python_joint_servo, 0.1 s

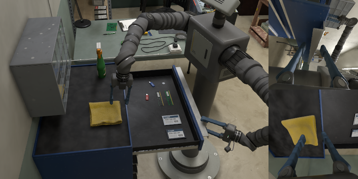R joints 110 -10 -114 51 -95 96 -49, 629 92 201, 13 -4 -99, -96 26 -14, 62. L joints -46 100 -43 123 25 86 -134, 233 297 64, 63 -77 0, 0 0 100, 56. Camera 913 977 1116, -28 -69 -67, -92 38 0
right.servo_j([1.913, -0.166, -1.981, 0.884, -1.654, 1.683, -0.852])
right.gripper.move(0.062)
left.servo_j([-0.808, 1.751, -0.745, 2.143, 0.437, 1.498, -2.342])
left.gripper.move(0.056)

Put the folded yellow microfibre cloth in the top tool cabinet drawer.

left.servo_j([-0.807, 1.781, -0.855, 2.069, 0.323, 1.682, -2.414])
